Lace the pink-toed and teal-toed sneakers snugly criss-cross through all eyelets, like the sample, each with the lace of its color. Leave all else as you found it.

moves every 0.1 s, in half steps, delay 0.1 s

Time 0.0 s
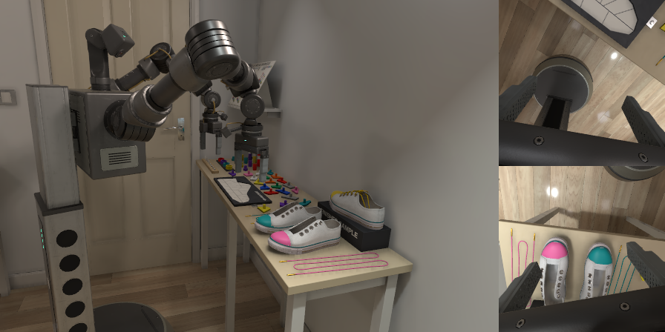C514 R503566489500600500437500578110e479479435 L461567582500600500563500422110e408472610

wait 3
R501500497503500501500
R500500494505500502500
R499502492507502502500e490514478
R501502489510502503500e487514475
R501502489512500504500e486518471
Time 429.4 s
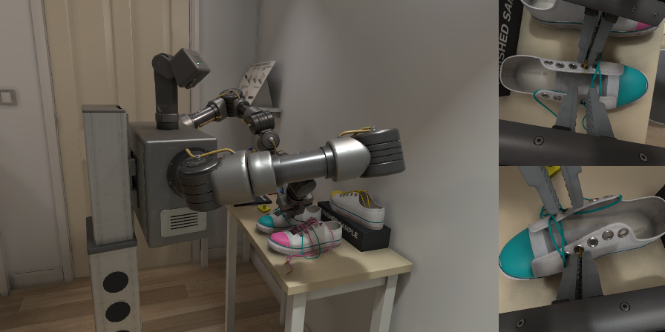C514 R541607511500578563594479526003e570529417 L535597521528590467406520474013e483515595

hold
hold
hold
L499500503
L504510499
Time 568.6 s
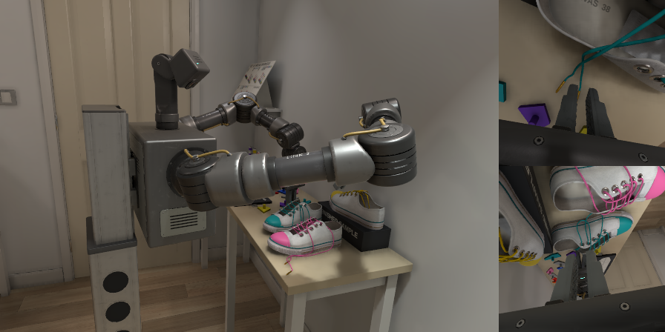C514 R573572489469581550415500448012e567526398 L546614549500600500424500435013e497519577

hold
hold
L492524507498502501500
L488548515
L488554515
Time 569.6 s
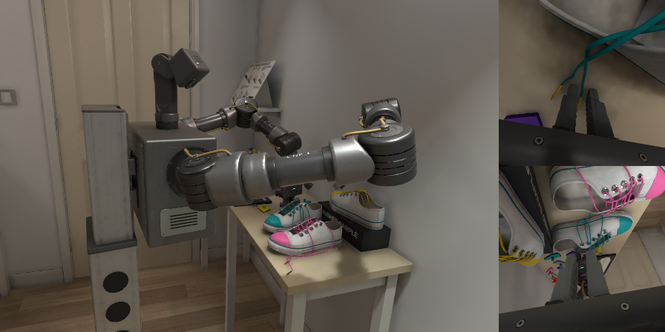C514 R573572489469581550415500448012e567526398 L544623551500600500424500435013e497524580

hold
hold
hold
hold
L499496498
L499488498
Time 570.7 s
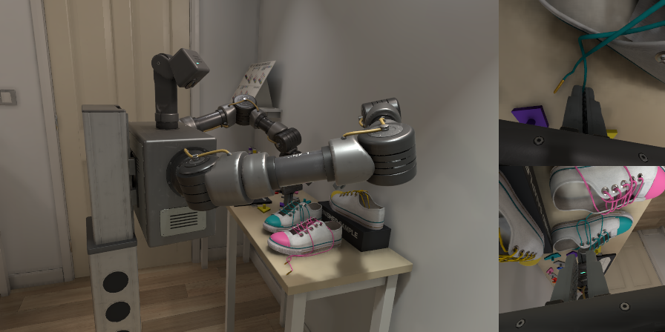C514 R573572489469581550415500448012e567526398 L544619551500600500423500436003e496521580

hold
R501500502500498500500 L500484500
R504500505 L501466497499504498500
R504500507500496500500 L504434494502526495500
R504500505500496500500 L505410490506552494500
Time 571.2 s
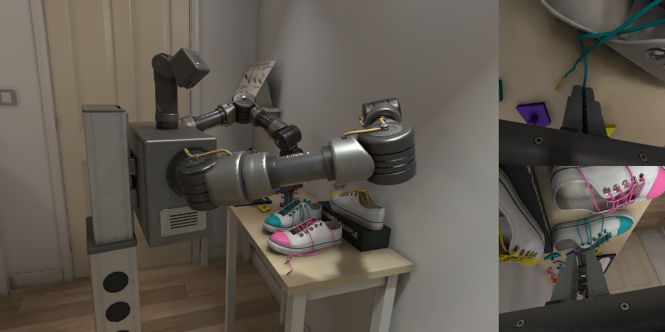C514 R574572489469581550415500447012e567526399 L544615551500600500422500438003e496520580

R503500503 L508392487511578490500e471406465
L507392485513594489500
L502400487508602487500
L492412490502602487500
L482426496491600486500e432450542
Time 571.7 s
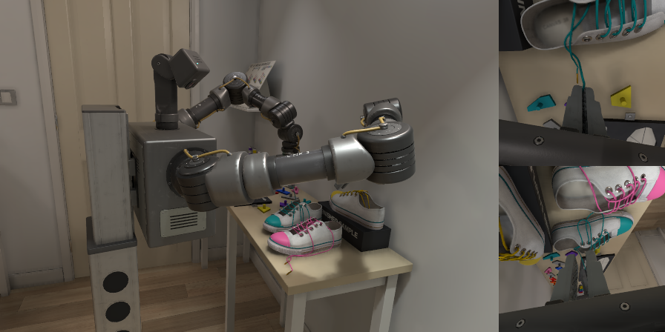C514 R574572490468581550416500446012e567525400 L546591548511599503401511503003e488500575

L475434496484598484500e425464559
L473440494482596479500e420478569
L472440493482598472500e421488571
L470440493485596467500
L471438495486594465500
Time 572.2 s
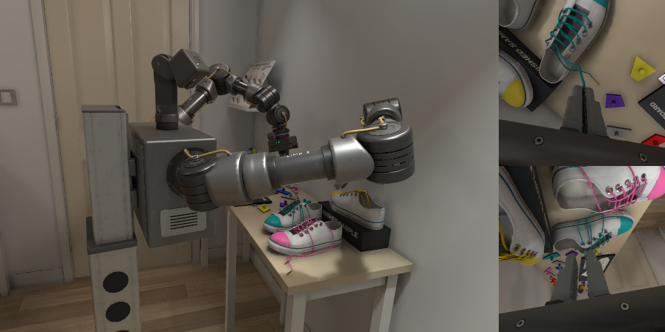C514 R574572490468581549416500446012e567525400 L540575546522595478437531572003e470492588

L470434504490592459500
L468426513495592453500
L465414529499592448500e410496546
L462406543505590446500e408490533
L460398556509590440500e407492530
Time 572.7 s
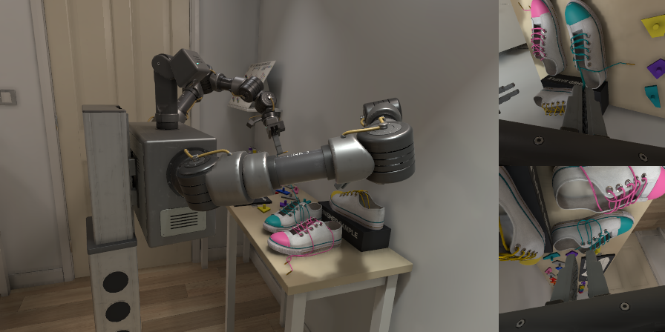C514 R574572490468581549416500446012e567525400 L532557550529584453518543588003e451492602

L459396558510586437500e418506532
L461396558512582437500e425510528
L461404553511574439500e439516525
L469420544505552452500
L476434536497532467500
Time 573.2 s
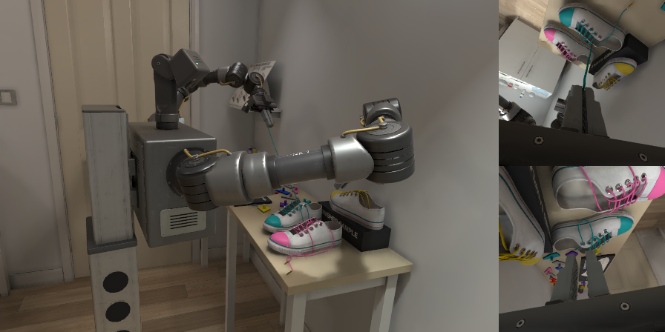C514 R574572490468581549416500446012e567525400 L522533563533572439583508555003e431493609

L484458522494514483500
L490476514
L496490506497500499500
hold
hold
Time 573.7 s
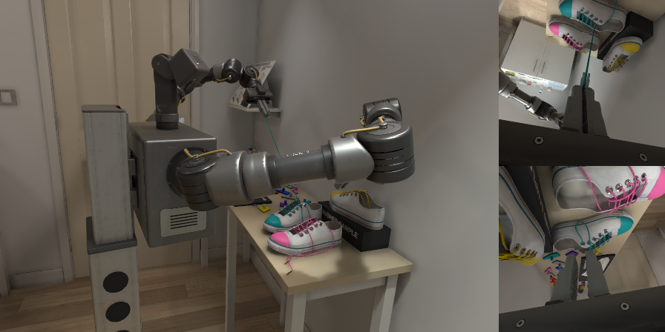C514 R574572490468581549416500446012e567525400 L519525568535567434588500547003e425495611

hold
L500500500
hold
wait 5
L501510483503500501500
L502524461505498502500
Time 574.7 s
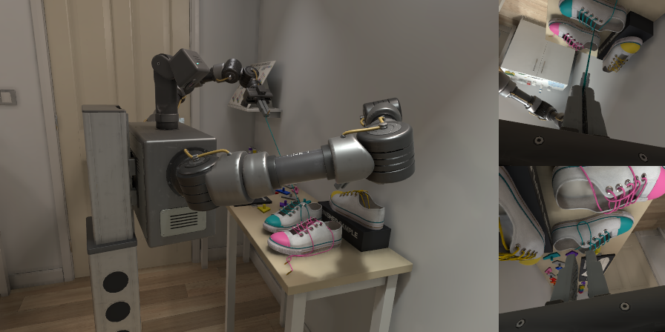C514 R574572490468581549416500446012e567525400 L519525568535567434588501547003e425495611

L503546427513494506500
L504564399518492511500
L504576380522490514500
L504582374522488514500e567460454
L503590385523488513500e577456440
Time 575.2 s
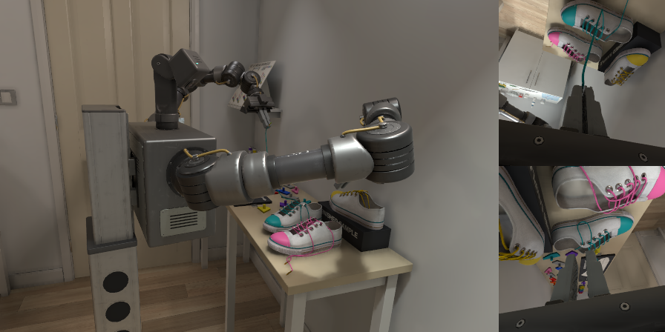C514 R574572490468581549416500446012e567525400 L520537550533576444586501551003e432492608

L501600404527492516500
L498616437532494521500
L496628470537498523500
L497636492541500526500e611486409
L504632507544502529500
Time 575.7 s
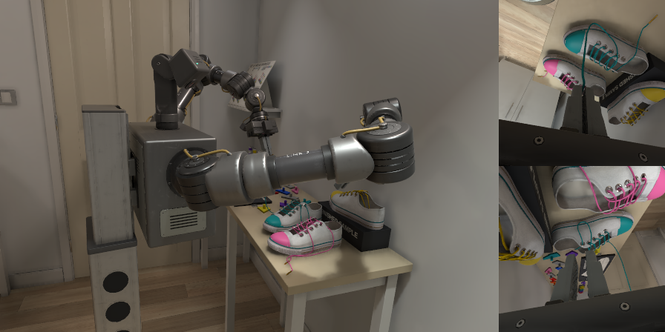C514 R574572490468581549416500446012e567525400 L520562530523591466582500557003e453483592

L518614523546502531500
L536596538548504530500
L553574545543504528500
L565558543538504525500
L576542537529502518500e585562420
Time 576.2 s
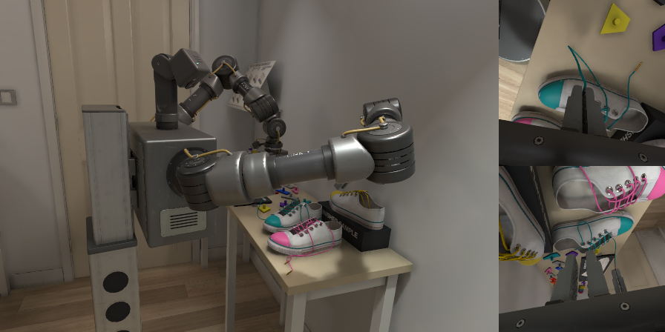C514 R574572490468581549416500446012e567525400 L526589536498600502584500555003e481486566

L581530527521502512500e577576446
L569526517515500507500e561572462
L549524507510500505500e547558465
L527518499507500502500e530542477
R497498499 L514512497504500501500e519528487
